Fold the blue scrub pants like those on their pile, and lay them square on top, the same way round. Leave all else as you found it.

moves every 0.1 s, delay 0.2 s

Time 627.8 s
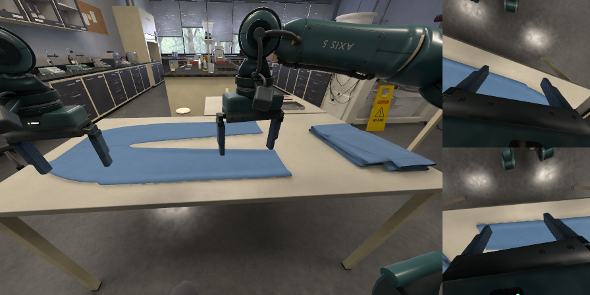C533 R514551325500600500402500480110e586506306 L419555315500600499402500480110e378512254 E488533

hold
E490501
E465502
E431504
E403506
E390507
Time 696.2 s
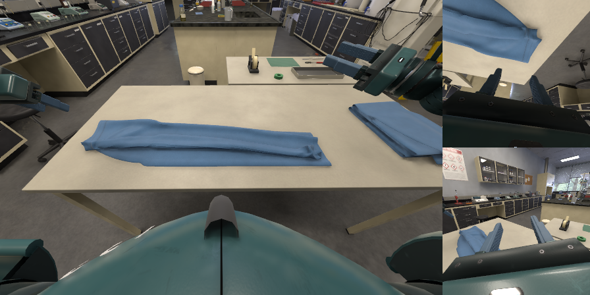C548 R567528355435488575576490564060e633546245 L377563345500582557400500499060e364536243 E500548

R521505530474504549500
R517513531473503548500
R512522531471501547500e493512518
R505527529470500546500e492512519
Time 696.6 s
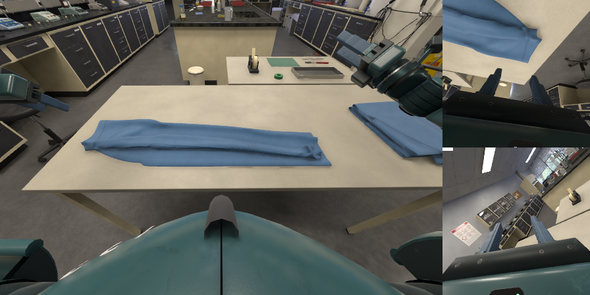C548 R577529368454478586558566547060e630554252 L377562345500582557400500499060e364536243 E500548

R496532526469498544500e491511520
R488535523468497542500
R480538520467497541500
R474542516464497539500
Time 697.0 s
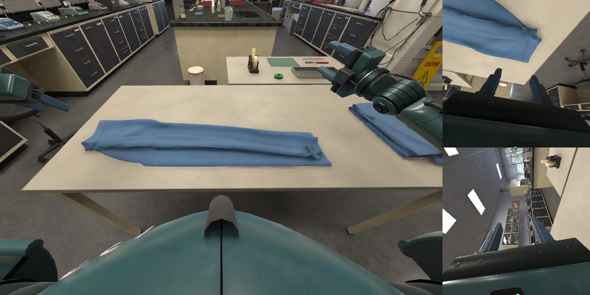C548 R577541380464493593497600506060e627559260 L377562345500582557400500499060e364536243 E500548

R470551514458499535500e487500527
R473559511454502528500e487493529
R483563506454506518500e487488529
R496559499456510509500e488483527
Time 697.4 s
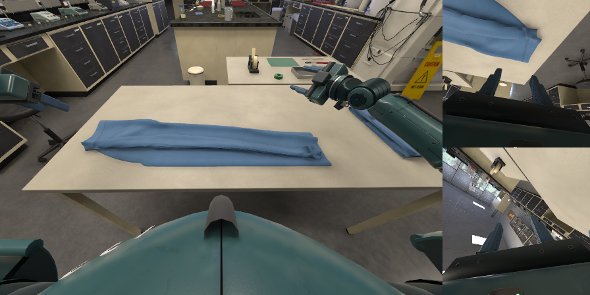C548 R567559386459520589451577460060e622561271 L377562345500582557400500499060e364536243 E500548

R506550492459513503500e489480524
R513540487462515500500e490478521
R517531483465516498500e490477519
R520521480468517496500e490476517
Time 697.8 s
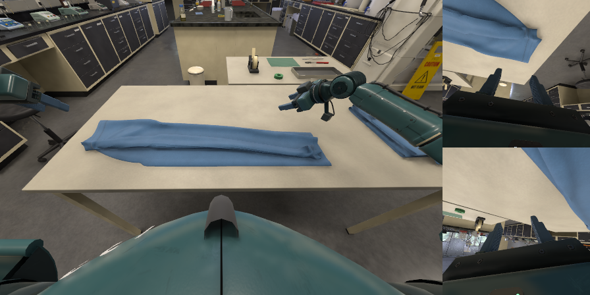C548 R565586385466571562429524433060e616555282 L377562345500582557400500499060e364536243 E500548

R521512477470518494500e490477514
R520506475472518494500e490477513
R516501474475517495500e490478513
R513496474477516495500e490482511
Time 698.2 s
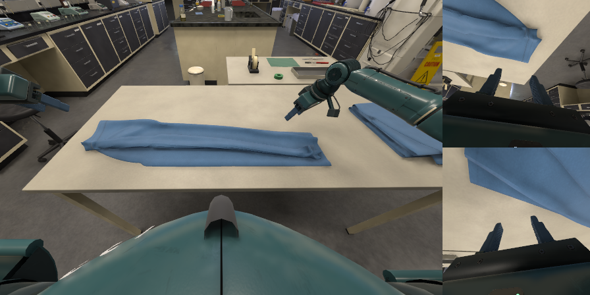C548 R574594376483594529414501449060e612545290 L377563345500582557400500499060e364536243 E500548

R509492474478515495500e489483510 Le500497499
R506491475480514495500e490485508
R504489477482512496500e491486506
R503488479484511496500e491486506
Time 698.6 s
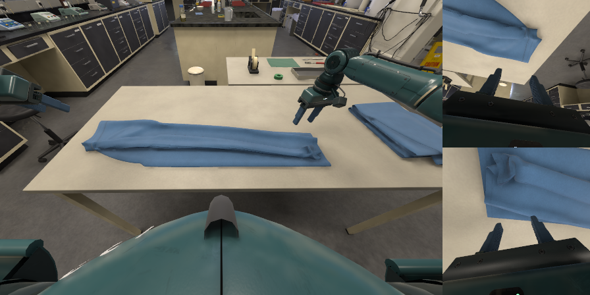C548 R579592365495600498404494473060e608537294 L377563345500582557400500499060e364536243 E500548

R502487481486510496500e493490504
R501487484489508497500e494491505
R501489487490506497500e494492503
R501491490492505497500e495494502
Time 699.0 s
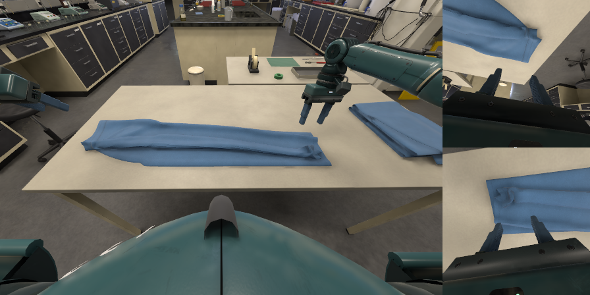C548 R580587357498598479401496489060e605531297 L377562345500582557400500499060e364536243 E500548

R501493492494504498500e497495501
R501494495496503499500
hold
R500500499
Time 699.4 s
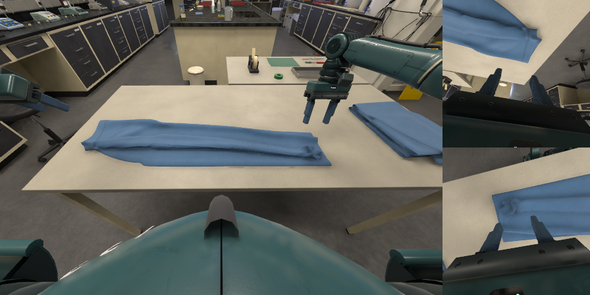C548 R581582352500594467400499498060e603528298 L377562345500582557400500499060e364536243 E500548

hold
hold
R500501500 L502502501499503500500
R500502500 L505505502498506501500
R501503500 L506506503497507501500
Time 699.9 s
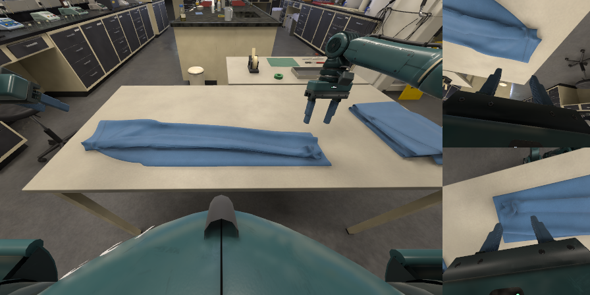C548 R581582351500594466400500499060e603527298 L377562345500582557400500499060e364536243 E500548

R501503499 L506507503496508501500
R501503499 L507507504496509502500
R501503500 L508508504496510502500
R501503500499500499500 L508508504496510502500
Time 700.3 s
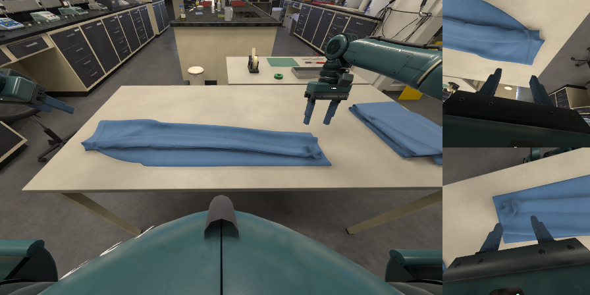C548 R581583351500594466400499499060e603528298 L379565346504585553400499510060e364536246 E500548

R501503500 L508509504496511502497
R501504499 L508509504495511502500
R501504499 L509510504494512502500
R501504500 L509510504495513502500
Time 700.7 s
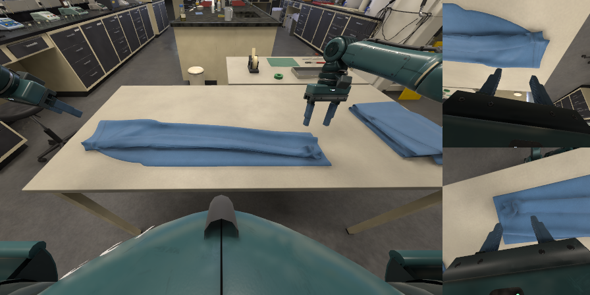C548 R581584351501594465400500499060e603529298 L382568348509588547403497523060e365534250 E500548

R501504500 L509510505495513502500e504494514
R501505499 L510510505494513503500e505492516
R501505499 L510510505494513503500
R501505499499501500500 L510511504494514502500
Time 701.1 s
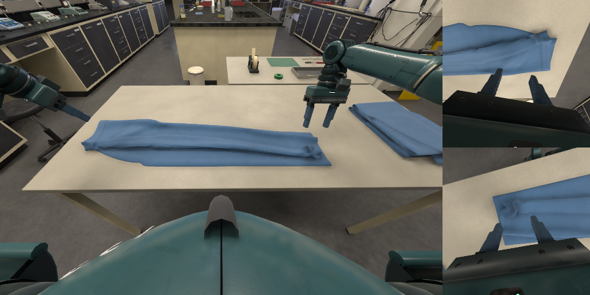C548 R582586351501594465400500499060e603529298 L386573350514591538409497542057e366532257 E500548

R501504500 L510511504494514502500
R501504500 L510511505494514503500
R501505499 L509511505494514503497
R501505499 L509511504494514503500
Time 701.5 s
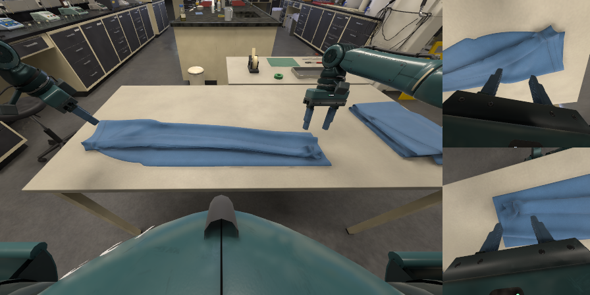C548 R582588350501593464400500500060e603530298 L391578352518595525421499562057e369530265 E500548

R501504499 L509511504494514503500
R501505500 L509511505494514502500
R501505500 L509511505494514502500
R501505499499500500500 L509511504494514503500
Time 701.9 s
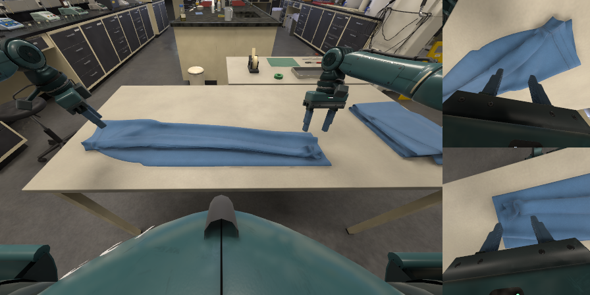C548 R583590350501593464400500500060e604531298 L395582354518597513435502576054e373530274 E500548

R502504499 L509510504494514503500
R501504499 L508510505494513502500e515498520
R501504500 L508510505495513502497
R501504500 L508509504495513503497
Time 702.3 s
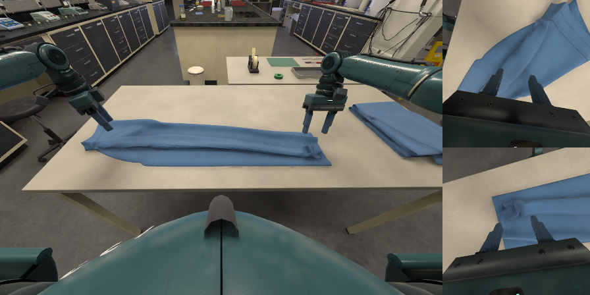C548 R583592350501593463400500500060e604532298 L399587356515599499454508589054e379530283 E500548

R501504500 L507509504495512503500
R501504499 L507509504495511502500
R501504499 L506508504495511502500
R501504499499500500500 L506508504496511502500
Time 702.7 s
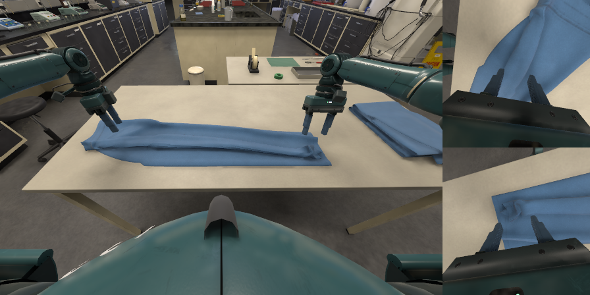C548 R584594350501593463400500499060e604533298 L402591358511599488472514595051e385530290 E500548

R501503500 L506507504496510502500
R501503500 L505507503496509502500
R501503499 L505506503497508502500
L504505503497507501500
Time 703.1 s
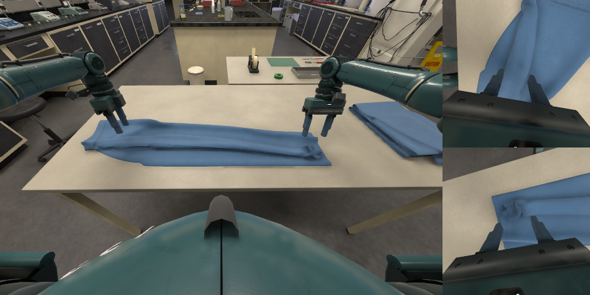C548 R584595349501593463400500500060e604534298 L405594359506598480487521597051e392532297 E500548

R500502500 L504505502497507501500
hold
hold
hold
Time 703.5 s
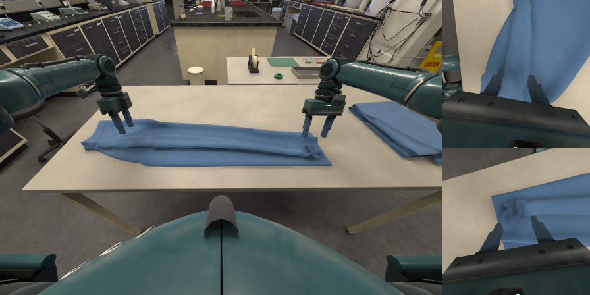C548 R585596349501593463400500499060e604534298 L407597361502597475497525597051e397533301 E500548

hold
R500502499 L500502501
R500505498 L500505501500500500497
R501507498499500500500 L500507501501500500500
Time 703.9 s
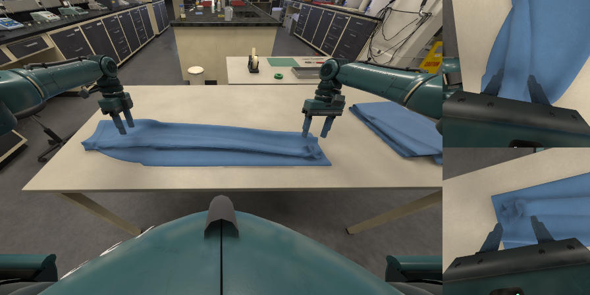C548 R584597349501593463400500499060e604534298 L407597361501597475499525597051e397533301 E500548

R501508498 L500507502
R500509497 L500508502501500500500
R500509497499500500500 L500509502
R500510497 L500510502501500500500
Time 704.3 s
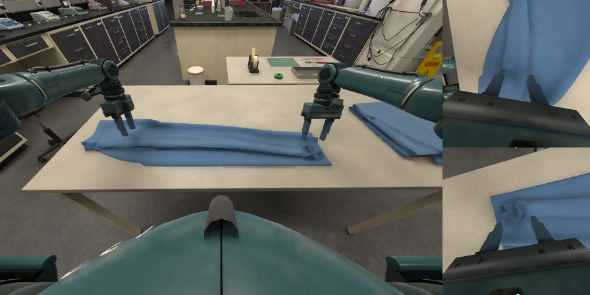C548 R585599348501592462400500499060e604536298 L407600361501597475499525597048e397535301 E500548

R500510497e500501500 L500510502502500500496
R501510497499500500500 L500510501
R501509498 L500509501
R500510498 L500509502501500500500
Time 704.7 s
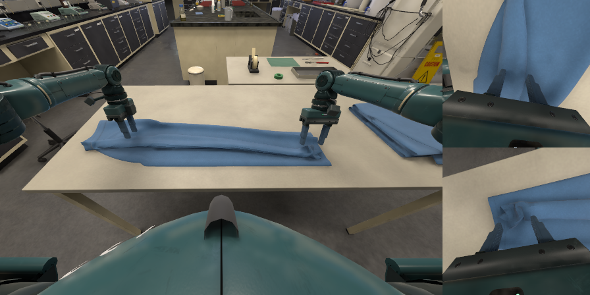C548 R585604347501592461400500499060e605538297 L407605362501597477499523597044e398537301 E500548

R500508498 L500508502
R500506497499500500500 L499507501501500501500
R500505498 L500505501
R500504499 L500503501
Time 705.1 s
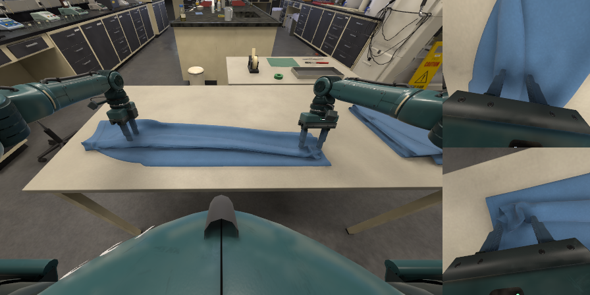C548 R585608346501592460400500499060e605539297 L407609363500598479499521598044e398539302 E500548

hold
L500500500500500499497
hold
hold
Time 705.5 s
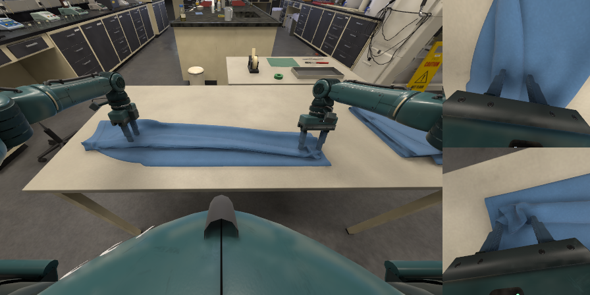C548 R585609345501591459400500499060e604540297 L407610363500598479499521598044e398540302 E500548

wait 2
L500501500
hold
L500501500
L500501500
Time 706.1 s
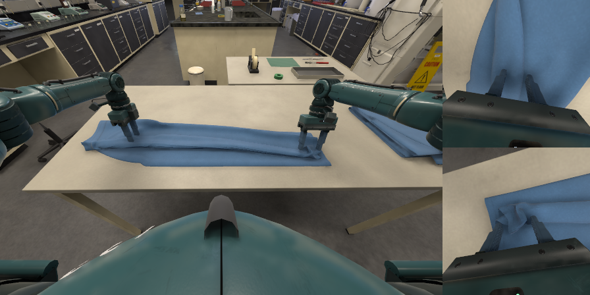C548 R585609345501591459400500499060e604540297 L407610363501598479499521598041e398540302 E500548

L500502500
hold
L500501500
L500501500
hold
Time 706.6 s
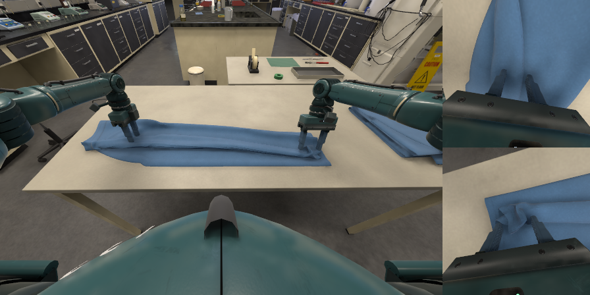C548 R585609345501591459400500499060e604540297 L407611363500598479499521598041e398540302 E500548

L500502500
hold
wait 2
R500500500500500500490 L500501501500500500495
R500500500500500500490 L500501502500500500490
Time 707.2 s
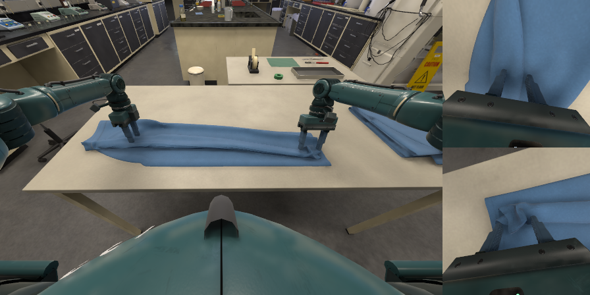C548 R585609345500591459400500499060e604540297 L407611363500598479499521598041e398540302 E500548

R500500500500500500490 L500502502
R500500500500500500490 L500501502500500500495
R500500500500500500490 L500501503
R500500501500500500490 L500501503500500500494
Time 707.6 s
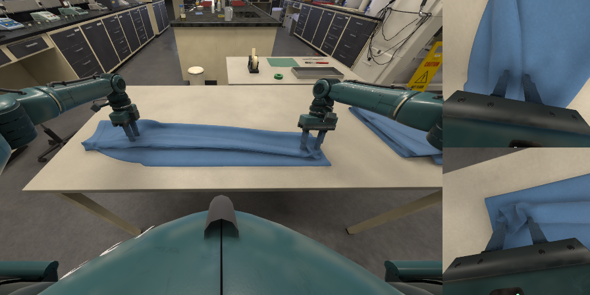C548 R585609345500591459400500499041e604540297 L407611364500598479499521598026e399541302 E500548

L500501503
R500500500500500500490 L500501502500500501495
R500500500500499500490 L500501502
R500500500500500500492 L500501503500500500495
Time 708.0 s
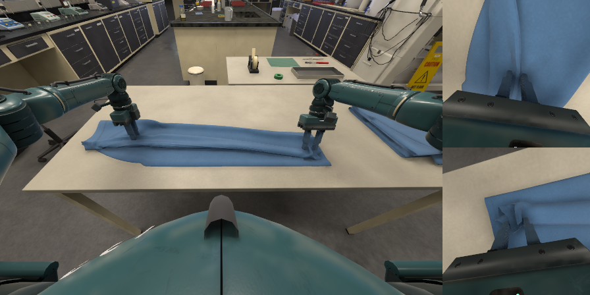C548 R585609345500591459400500499030e604540298 L407611365501598479499521598020e401541303 E500548

R500500500500500500500 L500501503
R501500500500500500495 L500501503500500500497
L500501503
R500500500500500500495 L500502503
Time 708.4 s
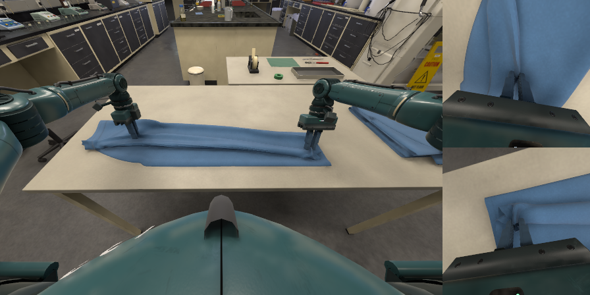C548 R585609345501591459400500499009e604540298 L407612366500598479499521598006e402542304 E500548

L499502503
L499502503
R501501500
hold
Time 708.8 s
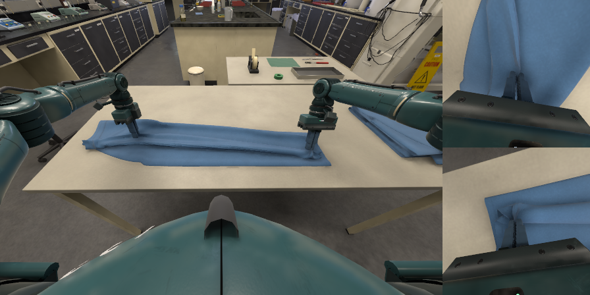C548 R585609345500591459400500499003e604540298 L407612367500598479499521598006e404542305 E500548

hold
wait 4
R500497500502500500500 L499500500502500500500
R500494501505500500500 L499497499503500500500
R500491501507500500500 L499494499504500500500
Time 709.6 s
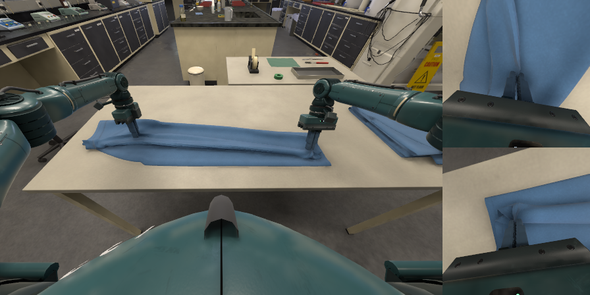C548 R585609345500591459400500499003e605540298 L407612367500598479499521598006e405542306 E500548

R500490501507500500500 L499493498504500500500
R501489501508500499500 L499492497504500500495
R501489501509500499500 L499491497505500500500
R500488502509500500500 L500491497505500500500
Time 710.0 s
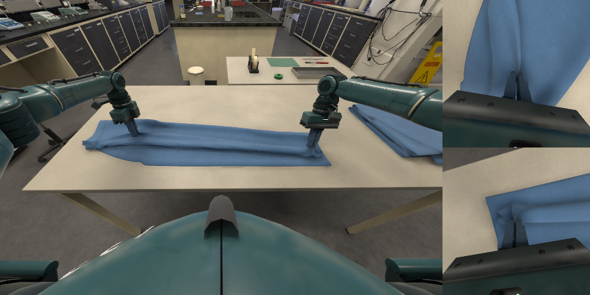C548 R585606346500595468400500499003e609537294 L407610367500599484499516599004e399540303 E500548

R500487502510500501500 L500492496505500500500
R500487502510500500500 L499492496505500500500
R500486502511500500500e511491486 L499492495505500500500
R500486503511500500500 L500493496506500500500
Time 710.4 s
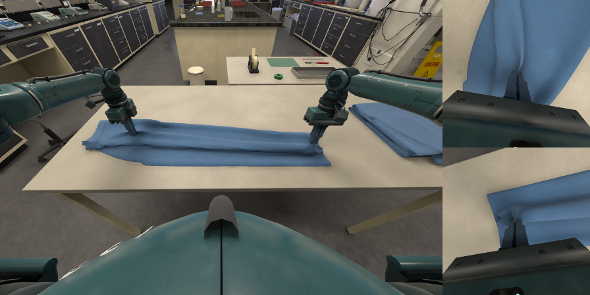C548 R585601346500598482400500499003e614535288 L407606365500600491499509600002e393537298 E500548

R501486503511500500500 L500493495506500500500
R501486504512500500500 L500493495506500500500
R500486504512500500500 L500494494506500500500e488493487
R500486505512500500500 L500494494506500500500
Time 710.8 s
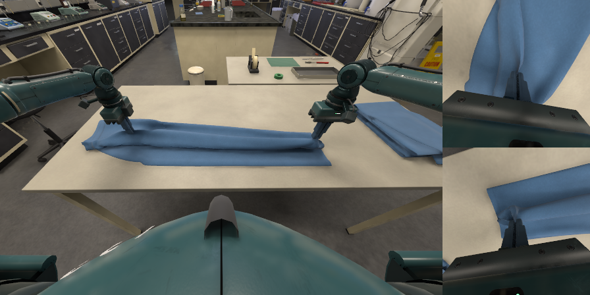C548 R585595348500600499400500499003e619532282 L407602363500600500499500600002e387535292 E500548

R500485506512500500500 L500494494506501500500
R500486507511500500500 L499494494506501501500
R500486508511500500500 L500494494506500500500
R501487509512500500500 L500495494506500500500
